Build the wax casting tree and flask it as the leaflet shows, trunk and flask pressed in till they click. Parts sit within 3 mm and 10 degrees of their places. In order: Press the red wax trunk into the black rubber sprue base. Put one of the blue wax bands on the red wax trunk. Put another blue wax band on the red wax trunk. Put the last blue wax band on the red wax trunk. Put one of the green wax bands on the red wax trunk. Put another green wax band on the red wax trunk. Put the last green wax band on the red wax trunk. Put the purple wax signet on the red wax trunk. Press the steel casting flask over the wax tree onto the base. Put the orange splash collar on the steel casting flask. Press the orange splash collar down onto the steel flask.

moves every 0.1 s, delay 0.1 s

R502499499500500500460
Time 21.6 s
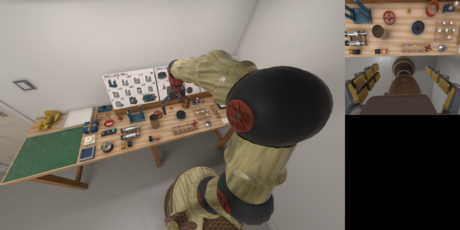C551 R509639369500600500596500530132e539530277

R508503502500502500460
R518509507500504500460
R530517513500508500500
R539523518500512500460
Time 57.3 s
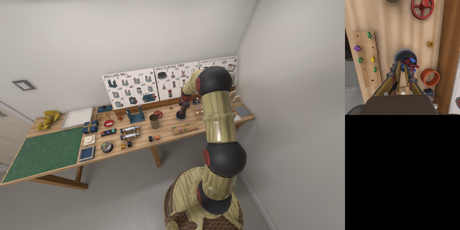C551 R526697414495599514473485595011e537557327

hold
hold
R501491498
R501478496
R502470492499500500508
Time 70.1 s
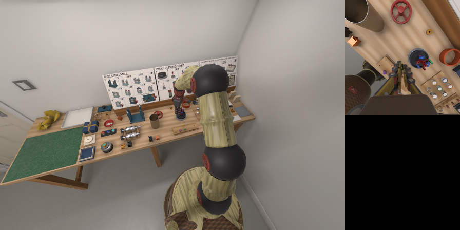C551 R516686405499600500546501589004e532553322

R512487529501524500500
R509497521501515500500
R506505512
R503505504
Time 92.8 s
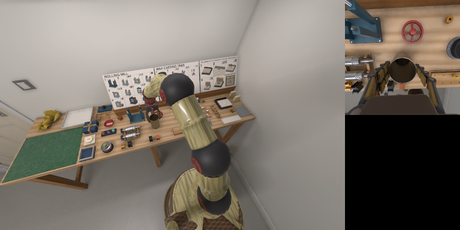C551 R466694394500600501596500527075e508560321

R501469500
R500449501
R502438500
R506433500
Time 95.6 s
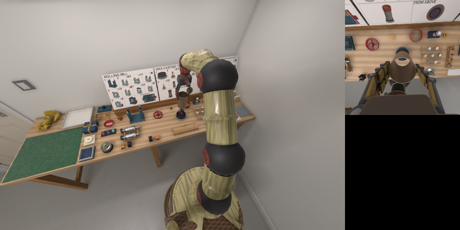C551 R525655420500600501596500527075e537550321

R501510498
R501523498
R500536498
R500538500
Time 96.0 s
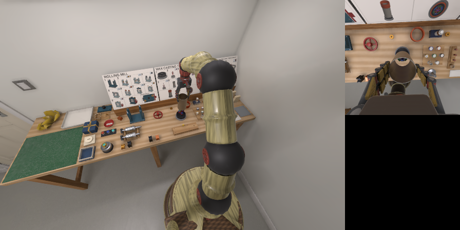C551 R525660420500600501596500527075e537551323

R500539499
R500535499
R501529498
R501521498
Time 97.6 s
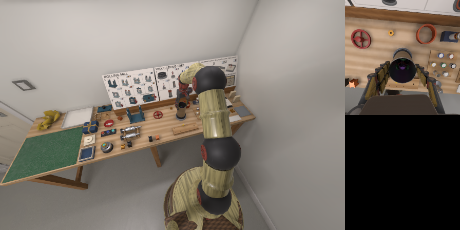C551 R524685420500600500592500539075e535560331

R501500499500487500500
R501502499500492500500
R501503499
R500503498
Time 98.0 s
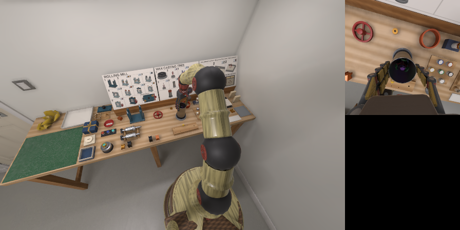C551 R525687420500600501584500554075e535560331

R500502499500500500500
hold
hold
R500497500
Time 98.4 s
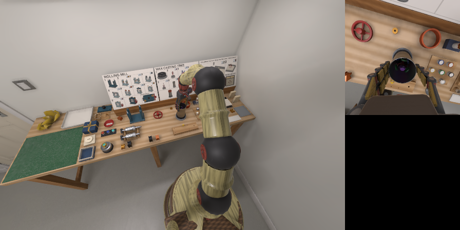C551 R524688421500600501584500554075e535561333

R500497499
hold
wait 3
R500498499500500500521
hold
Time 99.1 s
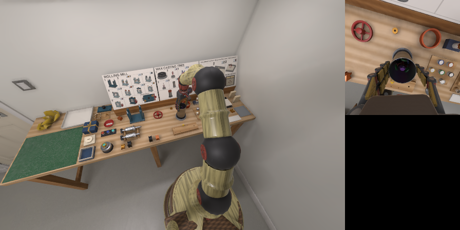C551 R525688420500600501584500554075e535561332

hold
hold
hold
hold
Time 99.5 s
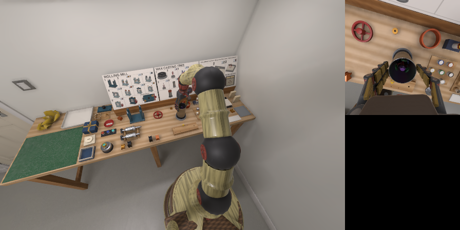C551 R524687421500600501584499554089e535561332

hold
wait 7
R500496499
R500484499
R501472500500500500508
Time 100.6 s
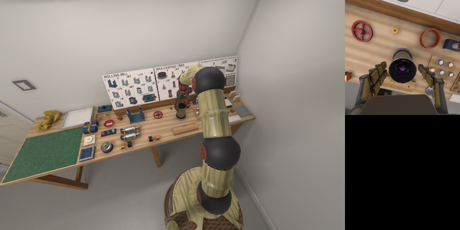C551 R525687420500600500584500554096e535561332

R502467502
R505474508500501500500
R510484524500502500500
R517493541500503501500
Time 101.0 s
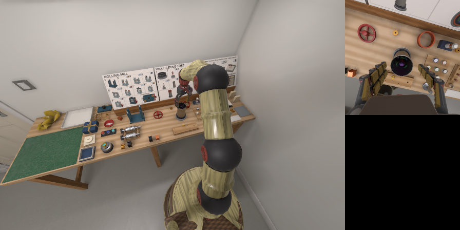C551 R525677422500600501584499554097e536557330

R522501552500504501500
R524505555500505500500
R521506548500505500500
R517510538501504500500
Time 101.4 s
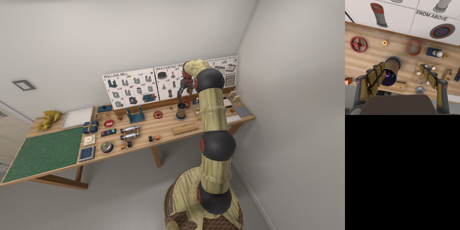C551 R533676441499600500587501549104e539570343

R512523528502504500500
R508537520
R505547511501502499500
R503546505
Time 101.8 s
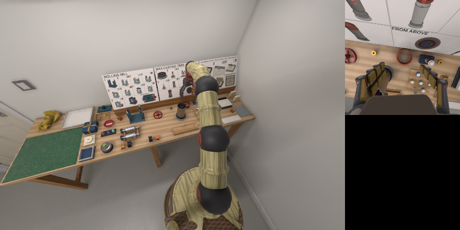C551 R538683453499600500590501544104e542585354

R501539500
R499527498
R498513496
hold
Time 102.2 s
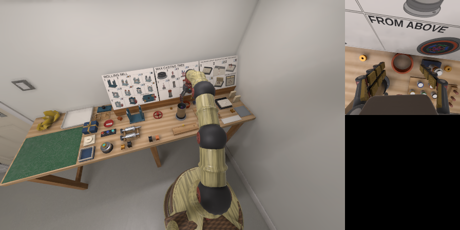C552 R540701456500600500590500543104e542594357

hold
R500498499
R500502499
R501513499
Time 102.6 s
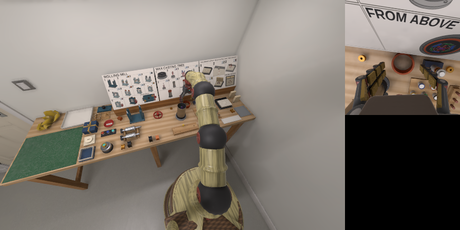C551 R539703456500600500590500544104e542594358

R501523498
R501527498
R500521498
R499511498
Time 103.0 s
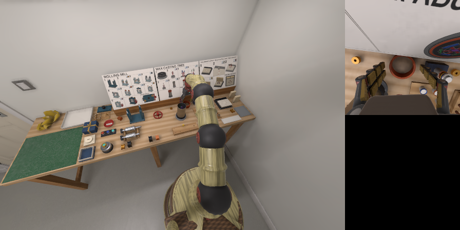C551 R540711456500600500590500543104e542598359

hold
hold
R500498498501500500468
hold
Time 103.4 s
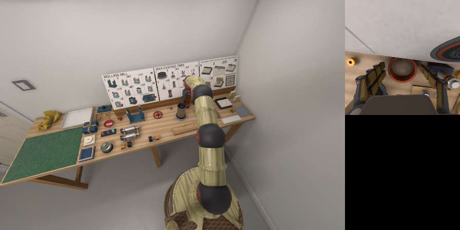C551 R540715455500600500590500543104e542600360

hold
hold
hold
hold
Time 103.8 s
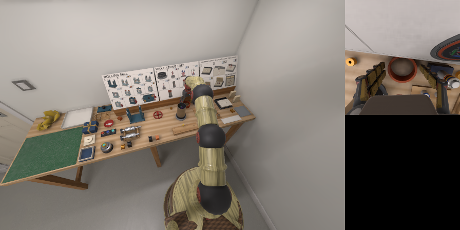C551 R540715455500600501590500543102e542599359

hold
hold
hold
hold
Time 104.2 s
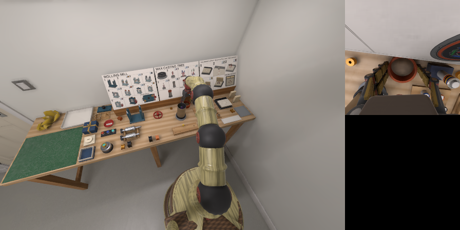C551 R540715455500600501590500543083e542599359

hold
hold
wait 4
R499497498
hold
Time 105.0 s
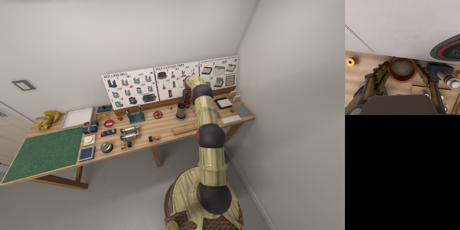C551 R540715455500600501590500543082e542599360

hold
R500496498
R499485499
R499472499
R499455499
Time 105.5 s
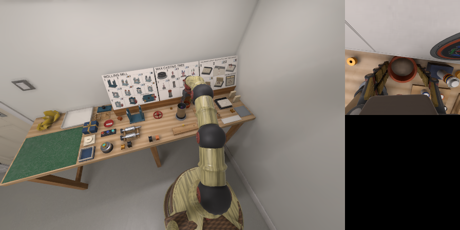C551 R540713455500600501590500543082e542598359

R499446497
R500440497
R500440495
R497444490
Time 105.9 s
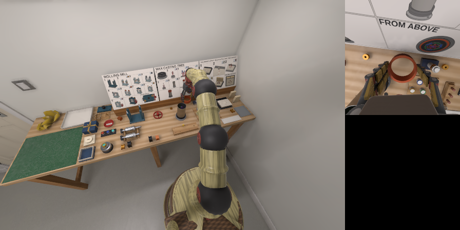C551 R539694455500600502590500544082e542587355

R492450482
R486462469
R482475458
R478488450
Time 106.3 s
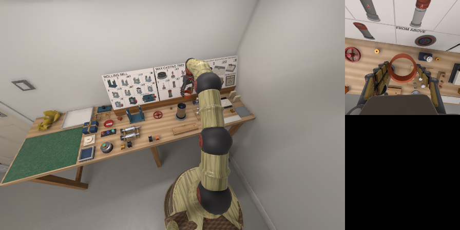C551 R537674448500600502590499544082e541574346

R476495448
R479500452
R483502460
R488505471
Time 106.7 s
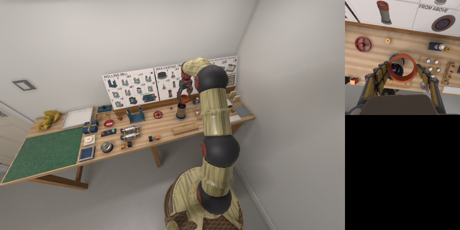C551 R528672429500600502590499544082e537559332

R491507480
R496505489
hold
hold
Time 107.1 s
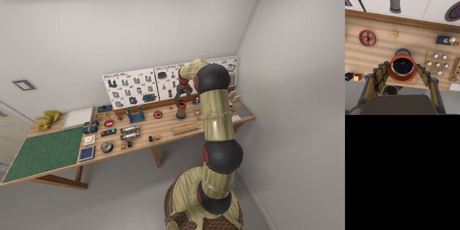C551 R524674421500600501590499544082e536556327

hold
hold
hold
R501498499
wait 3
R501500499
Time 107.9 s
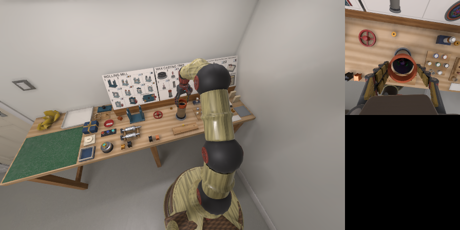C551 R524674420500600501590500543082e536556327

R501502499
R501504499
R501504499500498500500
R501503499500492500500
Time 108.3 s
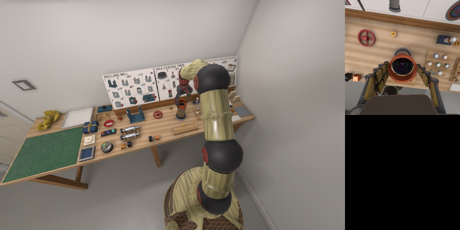C551 R524676421500600501590500544082e536556328

R500502499500486500500
R500502499500484500500
R500503499500486500500
R500503499500491500500
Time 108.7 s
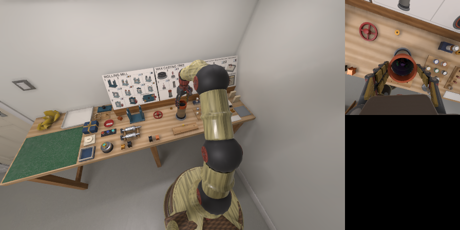C551 R524678421500600501580500560082e536557329

R500504499
R501504499
R501504499
R500502499
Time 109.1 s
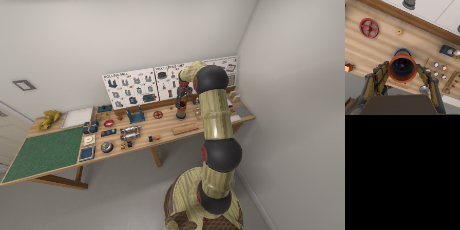C551 R525680421500600500577500564082e536558329

hold
hold
R500498499
hold
hold
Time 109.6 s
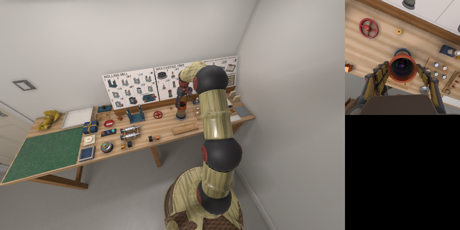C551 R524680421500600501577500564082e536558330

hold
R500499499501500500522
hold
R500499499500500500500
hold
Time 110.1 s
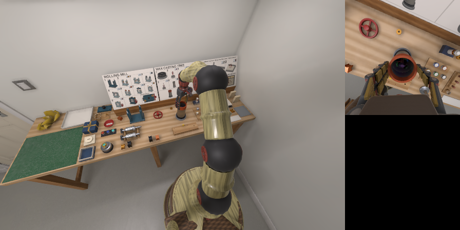C551 R524680421500600501577499564082e536558330

hold
hold
hold
hold
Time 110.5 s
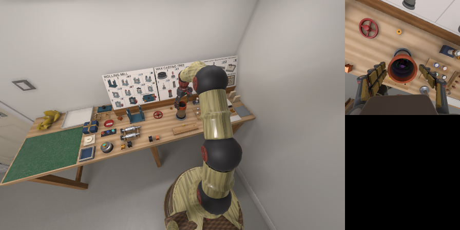C551 R524681421500600501577500564104e536558330

R501498499
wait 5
R500496499
R501486499
R501475498500500501528
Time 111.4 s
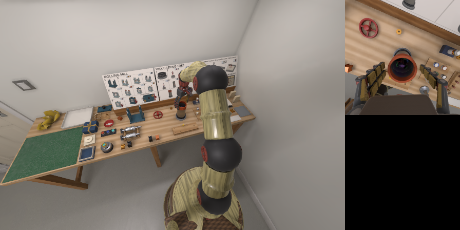C551 R524680421500600501577500564104e536558330

R502466494
R504465487500500500500
R506470480
R508477474
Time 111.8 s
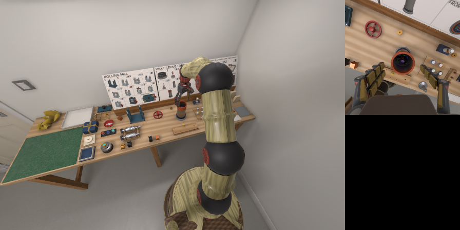C551 R525669418499600501577500564109e537553324

R507485475
R505491481
R502497489
R501499496
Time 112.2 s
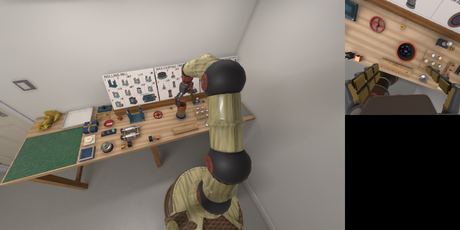C551 R528662411499600502577500564132e538547315

hold
hold
R498504508500500500460
R495511517500500500460
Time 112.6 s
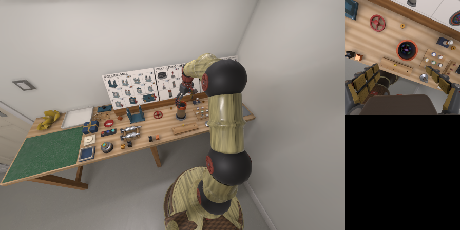C551 R528662409499600501577500564132e538546315

R492518524500500500460
R492519524
R495516518
R498512509501500500460
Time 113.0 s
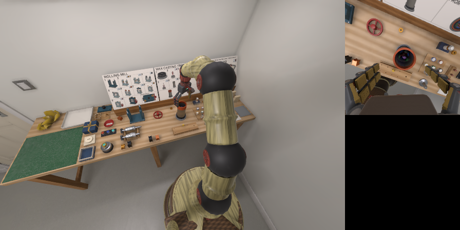C551 R525669418500600500577500564127e537553324

R500506502501500501460
R500501499501500501460
R501498499501500500461
hold
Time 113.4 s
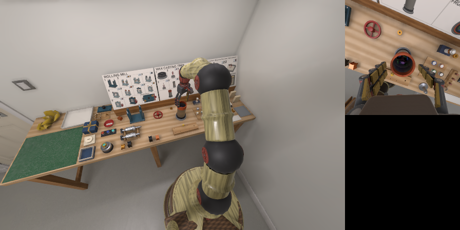C551 R524673420499600500577501564092e536555327

hold
R500499499
hold
hold
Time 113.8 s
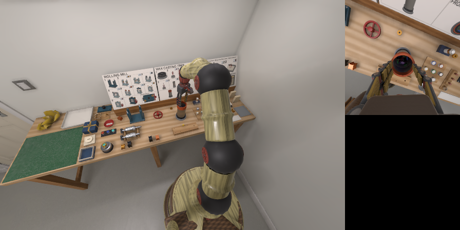C551 R525673420500600501577500564062e536555327

hold
R500499499
R500501499
R500503499
R500504499
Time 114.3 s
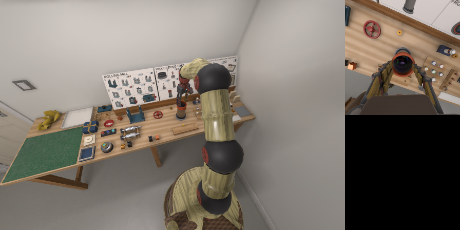C551 R524674420499600501577500564062e536555327

R500505499
R500504499
hold
R501499499
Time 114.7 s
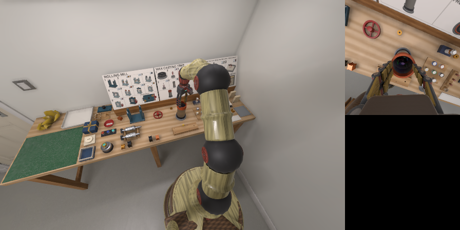C551 R524675421499600501577500564062e536556328

hold
hold
hold
hold
hold
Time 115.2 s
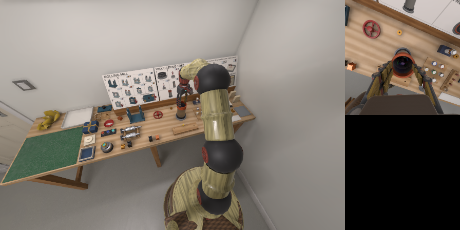C551 R524675421500600501577500564062e536556328

R501487498501500500540
R502475495501500500540
R505467484501500500540
R509470472500500500540
R509477470500500500540
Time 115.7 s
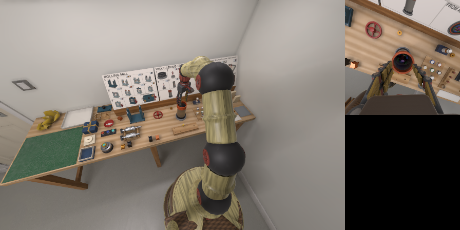C551 R525667418500600502577499564062e537552322

R506485475499500500540
R503494486499500500540
R501498496499500500540
R500499500499500500540
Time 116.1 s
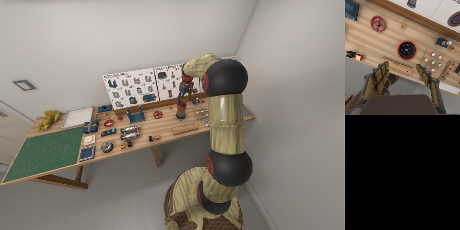C551 R527661409499600502577499564084e538546314

R500498499499500500535
hold
R501498498
hold
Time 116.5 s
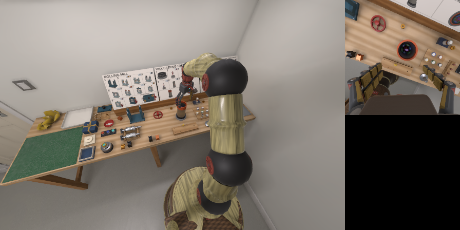C551 R528661409499600501577500564119e538546314

hold
hold
hold
hold
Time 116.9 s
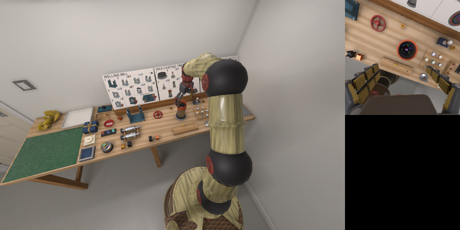C551 R528661409499600501577500564132e538546314

hold
hold
hold
hold
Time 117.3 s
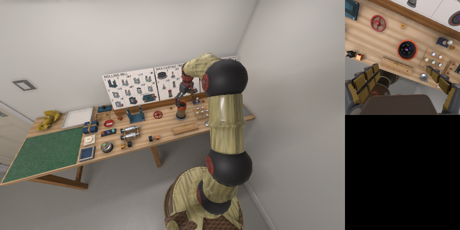C551 R528661409499600501577500564132e538546314

hold
hold
hold
hold
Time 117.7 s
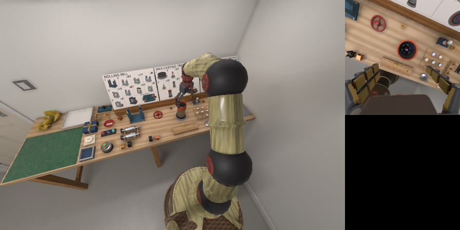C551 R528661409499600501577500564132e538546314

done
